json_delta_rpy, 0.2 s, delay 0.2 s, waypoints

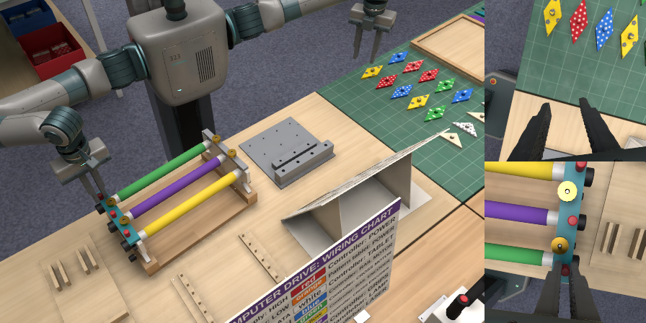R 449 -434 1025, 0 0 -100, 15 -99 0, 12. L 397 498 1060, 0 0 -100, 87 50 0, 45. Base. Camera 1224 -378 1902, -58 28 -76, 49 87 -6

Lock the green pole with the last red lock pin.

{"right": {"position": {"x": 0.4, "y": 0.0, "z": -0.1}, "rotation": {"roll": 0.0, "pitch": -0.1, "yaw": 0.0}, "grip": 0.07}, "left": {"position": {"x": 0.2, "y": 0.4, "z": -0.2}, "rotation": {"roll": -0.6, "pitch": -0.3, "yaw": -0.4}}, "base": {"forward": 0.0, "left": 0.2, "turn_left": 0.0}}
